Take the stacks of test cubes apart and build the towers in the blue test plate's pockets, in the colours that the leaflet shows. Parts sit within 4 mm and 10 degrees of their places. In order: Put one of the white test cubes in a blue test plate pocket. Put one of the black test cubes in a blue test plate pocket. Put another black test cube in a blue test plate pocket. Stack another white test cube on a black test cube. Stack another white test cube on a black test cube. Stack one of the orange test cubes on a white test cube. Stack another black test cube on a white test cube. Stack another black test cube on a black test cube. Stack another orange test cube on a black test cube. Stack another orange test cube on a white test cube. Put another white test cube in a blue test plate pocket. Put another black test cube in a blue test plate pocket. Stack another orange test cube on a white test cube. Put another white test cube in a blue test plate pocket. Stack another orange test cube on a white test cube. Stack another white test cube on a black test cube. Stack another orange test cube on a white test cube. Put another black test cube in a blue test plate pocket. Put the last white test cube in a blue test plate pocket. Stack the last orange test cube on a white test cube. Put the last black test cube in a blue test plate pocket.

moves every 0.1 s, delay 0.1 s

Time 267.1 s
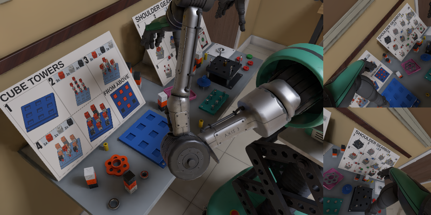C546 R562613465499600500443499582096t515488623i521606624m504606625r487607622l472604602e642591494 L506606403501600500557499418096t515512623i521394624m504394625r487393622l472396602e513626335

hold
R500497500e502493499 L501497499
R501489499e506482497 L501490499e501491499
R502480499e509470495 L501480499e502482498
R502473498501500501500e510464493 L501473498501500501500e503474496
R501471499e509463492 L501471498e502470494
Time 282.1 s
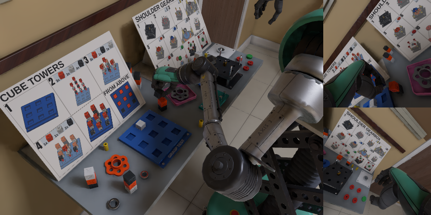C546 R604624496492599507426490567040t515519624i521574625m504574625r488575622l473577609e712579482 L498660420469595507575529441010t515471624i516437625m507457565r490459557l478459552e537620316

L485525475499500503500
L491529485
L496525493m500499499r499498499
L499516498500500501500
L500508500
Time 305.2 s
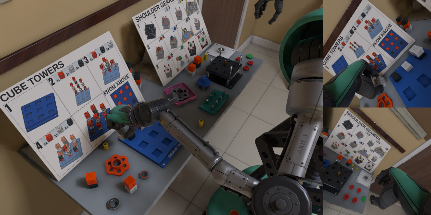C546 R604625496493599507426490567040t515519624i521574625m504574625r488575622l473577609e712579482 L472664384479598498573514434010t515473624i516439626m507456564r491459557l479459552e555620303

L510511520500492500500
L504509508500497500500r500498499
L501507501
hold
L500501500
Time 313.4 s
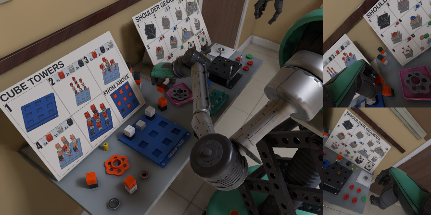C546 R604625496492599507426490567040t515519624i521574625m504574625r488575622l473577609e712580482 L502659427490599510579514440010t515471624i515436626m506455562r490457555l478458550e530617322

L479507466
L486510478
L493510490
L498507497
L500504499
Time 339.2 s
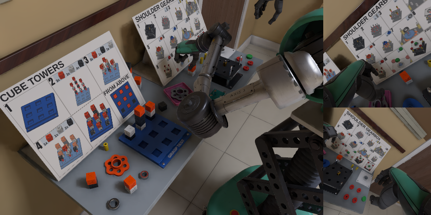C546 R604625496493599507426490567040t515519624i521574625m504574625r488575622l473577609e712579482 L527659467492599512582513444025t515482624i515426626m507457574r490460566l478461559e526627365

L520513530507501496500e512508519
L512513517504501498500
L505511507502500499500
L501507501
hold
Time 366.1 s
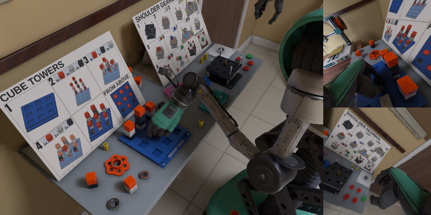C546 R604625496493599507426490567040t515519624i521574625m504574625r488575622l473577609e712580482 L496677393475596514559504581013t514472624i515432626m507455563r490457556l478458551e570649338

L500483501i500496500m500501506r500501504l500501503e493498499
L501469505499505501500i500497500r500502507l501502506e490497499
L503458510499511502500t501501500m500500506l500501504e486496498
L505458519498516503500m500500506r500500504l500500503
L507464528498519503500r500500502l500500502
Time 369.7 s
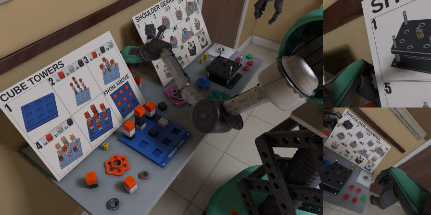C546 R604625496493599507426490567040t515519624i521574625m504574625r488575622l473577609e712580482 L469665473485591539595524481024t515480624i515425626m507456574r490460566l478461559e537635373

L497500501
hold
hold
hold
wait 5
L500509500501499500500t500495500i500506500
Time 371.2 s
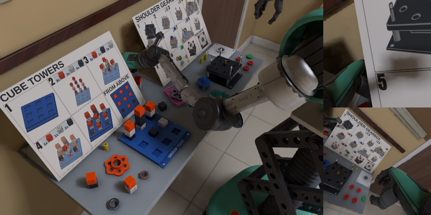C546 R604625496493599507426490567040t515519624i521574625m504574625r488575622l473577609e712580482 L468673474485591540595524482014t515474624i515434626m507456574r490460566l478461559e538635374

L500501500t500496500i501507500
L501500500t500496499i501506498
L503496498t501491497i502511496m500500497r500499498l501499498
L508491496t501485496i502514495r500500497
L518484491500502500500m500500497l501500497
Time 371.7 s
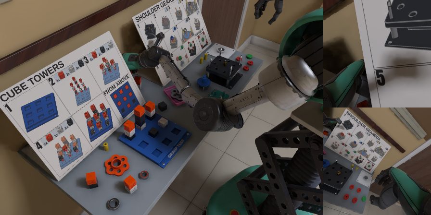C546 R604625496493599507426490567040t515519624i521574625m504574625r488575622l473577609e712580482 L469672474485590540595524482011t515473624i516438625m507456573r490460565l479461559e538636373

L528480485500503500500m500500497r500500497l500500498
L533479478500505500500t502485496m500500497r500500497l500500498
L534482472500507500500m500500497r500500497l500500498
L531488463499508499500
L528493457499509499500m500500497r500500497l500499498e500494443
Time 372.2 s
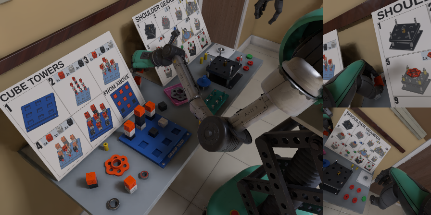C546 R604625496493599507426490567040t515519624i521574625m504574625r488575622l473577609e712580482 L484663463487590541593525474010t515472624i515437625m507456568r490460561l479460555e540639359

L524497453500511500500
L522499451500512500500m500500497r500499497l500499498
L521501450500511500500
L520502450500511499500m500499497l500499498
L520503450499511499500r499499499
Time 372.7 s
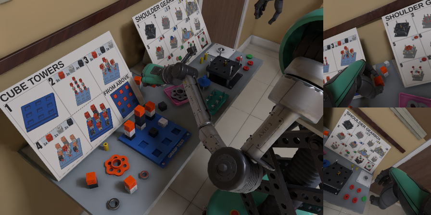C546 R604625496493599507426490567040t515519624i521574625m504574625r488575622l473577609e712579482 L497662435496590543587525457010t515472624i515437625m507456564r490459557l478459552e543629321

L519503450499510500500
L517506450500509500500
L514509451500508500500r500498499
L508513457500506500500
L503515465
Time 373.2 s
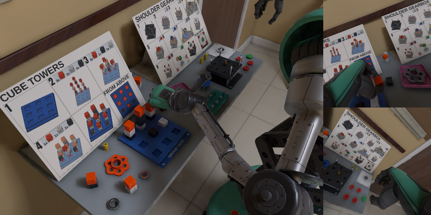C546 R604625496492599507426490567040t515519624i521574625m504574625r488575622l473577609e712579482 L505665411501590543579525444011t515472624i515437625m507455563r490457556l478458551e554612299

L499512477500502499500
L498508488
L498504495499500500500
L499502498
hold
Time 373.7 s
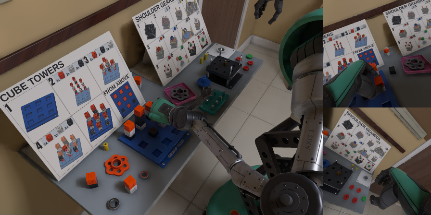C546 R604625496493599507426490567040t515519624i521574625m504574625r488575622l473577609e712579482 L504669404502591542579525443011t515472624i515437625m507455563r490457556l478458551e556608295

hold
hold
L498501501497499496500
L495503501494499493500
L495504501495499494500e483494505
L498504500e495501503
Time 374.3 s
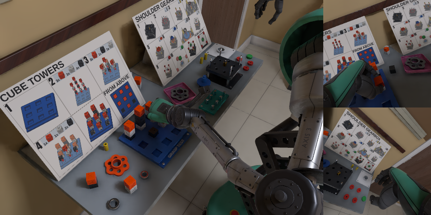C546 R604625496493599507426490567040t515519624i521574625m504574625r488575622l473577609e712579482 L503670404507592537580517443011t515472624i515437625m507455563r490457556l478458551e550606297

L500503499499500499500e501504501
hold
L500501500
hold
hold
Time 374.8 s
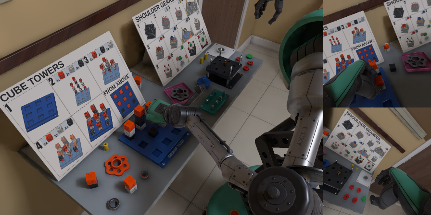C546 R604625496493599507426490567040t515519624i521574625m504574625r488575622l473577609e712580482 L503672404509593536581515443011t515472624i515437625m507455563r490457556l478458551e551607297

hold
Lt501493498i501507498
L500499500t499500500i500501500
Lt500501500i500499500
Lt500501500i500498500
L500499500t500502500i500498500
L501497500t500503500i500497500
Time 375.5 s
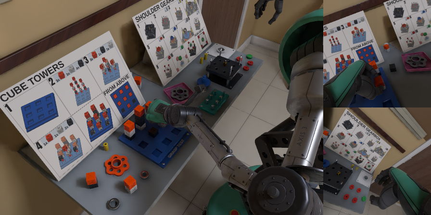C546 R604625496493599507426490567040t515519624i521574625m504574625r488575622l473577609e712580482 L503672404509593536581515443014t515474624i515435626m507455563r490457556l478458551e550607297

L501493499t500506500i500493500m500501504r500501504l501502502
L502487499t500504500m500501506l501503503e506500498
L500478503500498499500r500502507l500502506e510509500
L498471509500496499500m499500506e509517504
L496474518500494498500m499500506r500500503l500500503e497521512
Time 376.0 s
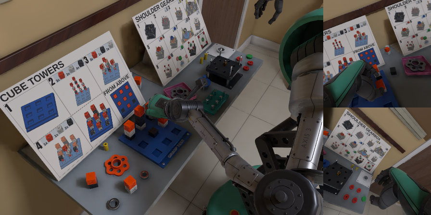C546 R604625496493599507426490567040t515519624i521574625m504574625r488575622l473577609e712579482 L503663405508593537582514445022t515479624i515428626m507456569r490459562l478461557e554610297

L494479528500492498500r500500502l501500502e483520520
L490488540500490497500r500500502l501500502
L487494548500487497500
L486500551501485496500m500500501r500500502
L486503552501485496500r500501501
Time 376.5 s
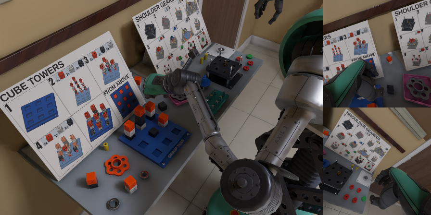C546 R604625496493599507426490567040t515519624i521574625m504574625r488575622l473577609e712580482 L499657423507592538591510459022t515479624i515427626m506456573r490459565l479461559e543619310

L487507552501486497500
L487508550501487497500
L489512544501490498500
L490514535501494499500
L494513521501497499500
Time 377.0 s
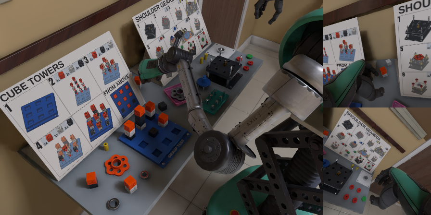C546 R604625496493599507426490567040t515519624i521574625m504574625r488575622l473577609e712580482 L492662448504592540598505480022t515479624i515427626m506456574r490460566l479461559e535632339

L496510509
L499507502
L500504500
L500502500
hold
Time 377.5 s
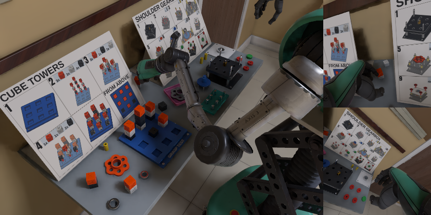C546 R604625496493599507426490567040t515519624i521574625m504574625r488575622l473577609e712580482 L491665452504591541598504482022t515479624i515427626m506456574r490460566l479461559e536635346

hold
hold
L497492495t500502500i500498500
L494485494
L492485503
L490492517
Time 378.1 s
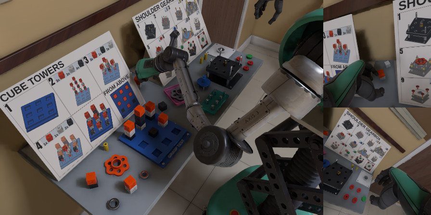C546 R604625496493599507426490567040t515519624i521574625m504574625r488575622l473577609e712580482 L489663451504591541598504482024t515480624i515426626m506456574r490460566l479461559e535634345

L488501530499500501500
L485507537
L478512536
L471515531
L467516523
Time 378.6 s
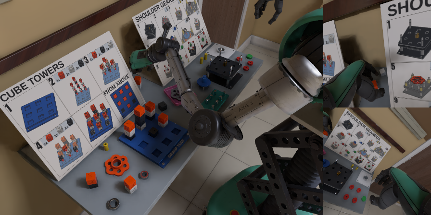C546 R604625496493599507426490567040t515519624i521574625m504574625r488575622l473577609e712580482 L480664467503592539598504481025t515481624i515425626m506456574r490460566l479461559e533633365

L468515516
L476511509
L485507505
L493503502
L497501500
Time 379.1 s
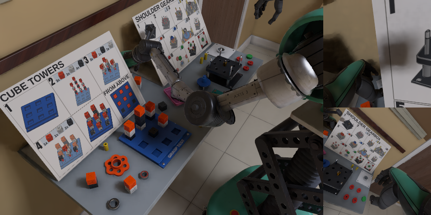C546 R604625496493599507426490567040t515519624i521574625m504574625r488575622l473577609e712580482 L468671474503592540598505481025t515481624i515425626m506456574r490460566l479461559e531630374

L499500500
hold
hold
L500499500500501500500
hold
L500499500500500500500
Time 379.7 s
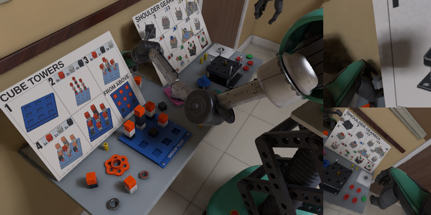C546 R604625496493599507426490567040t515519624i521574625m504574625r488575622l473577609e712580482 L468671474503592540598505481025t515481624i515425626m506456574r490460566l479461559e531630374

L500501500t500497500i499503500
L500509500t500494500i499506500
L501516500i500506500e501501500
L501517500t500495500i500506500
L500513500t500496500i500507500
L500508500t500496500i500506500
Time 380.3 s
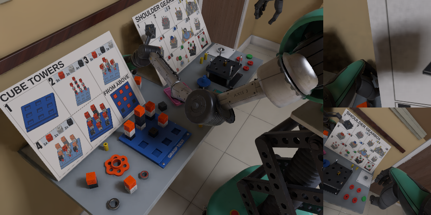C546 R604625496493599507426490567040t515519624i521574625m504574625r488575622l473577609e712580482 L468676474503592540598505481016t515475624i515432626m506456574r490460566l479461559e532630375

L500505500t500496500i501507500
Lt500500499i500503500
L501500500t500495499i501507498m500500499
L504495499t501489497i502512496m500500497r500500497l500500498
L508489497t501484496i502515495l501500497
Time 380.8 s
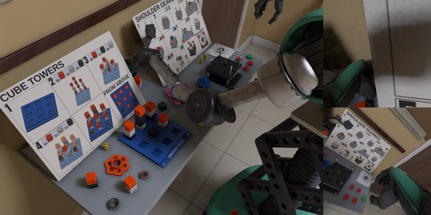C546 R604625496493599507426490567040t515519624i521574625m504574625r488575622l473577609e712580482 L468678474503592540598505481012t515474624i515437626m506456574r490460566l479461559e532631375

L518479494i502513496m500500497r500500497
L528472490i502514496m500500497r500500497l501499497
L531468483m500500497r500500497
L530469476501499499500t502485496i502514495m500500497r500500497l500500498
L524472465501496498500m500500497r500500497l500500498e499502463
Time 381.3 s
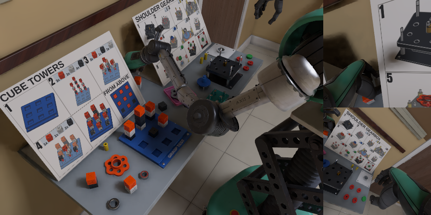C546 R604625496493599507426490567040t515519624i521574625m504574625r488575622l473577609e712580482 L478667470502592540598505481010t515473624i516438626m506456569r490460561l479460555e533633366

L517475456501492498500e500499460
L510478450501489497500m500500497r500499498l500499498e502498459
L506480448502486497500e505498461
L504482447502484497500m500500497r500499498
L503483446502483497500
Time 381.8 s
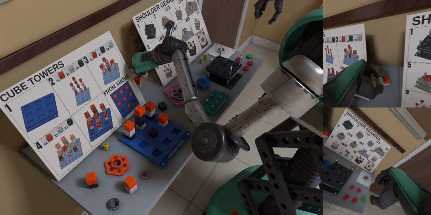C546 R604625496493599507426490567040t515519624i521574625m504574625r488575622l473577609e712580482 L486655447499590543600502497011t515473624i516438625m506456565r490460558l479460552e534634346

L502484447503482497500m500499498r499499499l500499499
L502484448503481497500
L503484449503481497500
L503485450503481497500r500498499e517500477
L503486451503481498500e519501479
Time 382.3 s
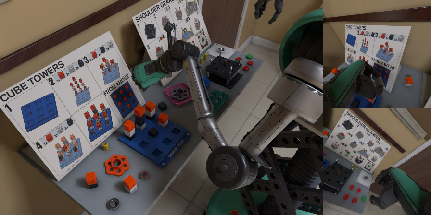C546 R604625496493599507426490567040t515519624i521574625m504574625r488575622l473577609e712580482 L487646420489588546596497529011t515473624i516438625m506455563r490459557l478458551e542634329

L503488451503481498500e523503481
L502496450503481498500e529504482
L502505452503482499500e534505482
L502520458503483499500e537505484
L501534465503484499500e537505488
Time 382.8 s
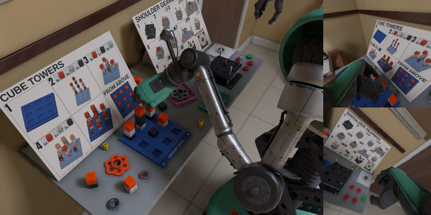C546 R604625496493599507426490567040t515519624i521574625m504574625r488575622l473577609e712579482 L488642395476585546581491558011t515473624i516438625m506455563r490457556l478458551e556635319

L500545475503485500500e534505493
L500551483502486500500e529506498
L501549488502488500500e523505502
L501542491501491500500e518504503
L501529494501495500500e512503502
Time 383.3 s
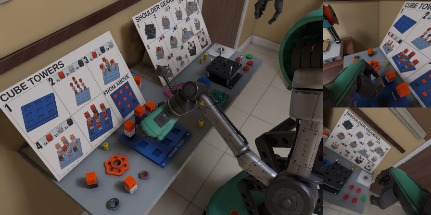C546 R604624496493599507426490567040t515519624i521574625m504574625r488575622l473577609e712580482 L487664383466583543564487576011t515473624i516438625m506455563r490457556l478458551e572638315

L500517496
L500508498
hold
L500500500
hold
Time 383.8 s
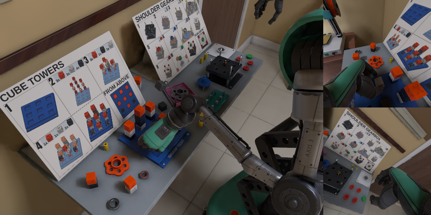C546 R604625496493599507426490567040t515519624i521574625m504574625r488575622l473577609e712580482 L488673381464583542560487579011t515473624i516438625m506455563r490457556l478458551e576639316

hold
L499501500499498501500
L499503499498497501500
L499504500
L500504499
L501503497
L501502496499500500500
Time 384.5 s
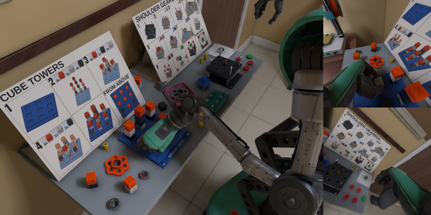C546 R604625496493599507426490567040t515519624i521574625m504574625r488575622l473577609e712580482 L487674381462583540558489580011t515473624i516438625m506455563r490457556l478458551e575640317

L500502499494500499500
L499502502489500498500
L498503505485500498500
L498503506485500498500e476503512
L498502504489500498500
